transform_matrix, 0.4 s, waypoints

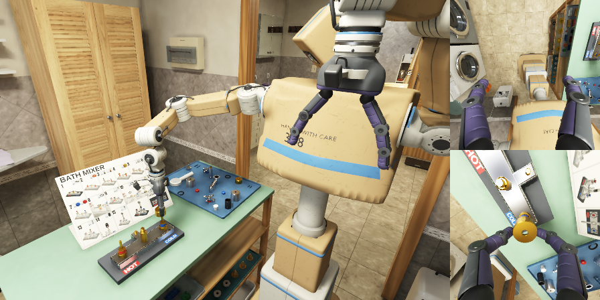R 333 -479 147, 0 0 -100, -50 -87 0, 36, tips 0 -27 146, 0 26 146. L 387 120 594, 1 0 -100, 0 -100 0, 126, tips 0 75 146, 0 -74 147. Base. Camera 804 214 759, -72 -57 -40, -62 78 1
right matrix: 0.865 -0.501 -0.001 0.333 -0.501 -0.865 -0.001 -0.479 0.000 0.001 -1.000 0.147; gripper: 0.036; thumb: 0.000 -0.027 0.146; index: 0.000 0.026 0.146
left matrix: 1.000 -0.002 0.014 0.387 -0.002 -1.000 -0.001 0.120 0.014 0.001 -1.000 0.594; gripper: 0.126; thumb: 0.000 0.075 0.146; index: 0.000 -0.074 0.147
base: 0.000 0.000 0.000

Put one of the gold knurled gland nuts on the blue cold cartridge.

right matrix: 0.859 -0.512 -0.005 0.329 -0.512 -0.859 0.006 -0.477 -0.007 -0.002 -1.000 0.131; gripper: 0.021; thumb: 0.000 -0.015 0.142; index: 0.000 0.007 0.140
left matrix: 1.000 -0.002 0.019 0.387 -0.002 -1.000 -0.001 0.120 0.019 0.001 -1.000 0.594
